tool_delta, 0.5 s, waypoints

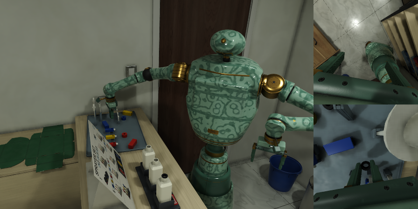R -313 795 1489, 0 100 0, -42 0 91, 24. L 522 703 876, 0 100 0, -90 0 44, 110. Base. Camera 1694, 1 42 91, 100 -1 0

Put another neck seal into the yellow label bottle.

R497491445500500500476 L500500500 B500500500
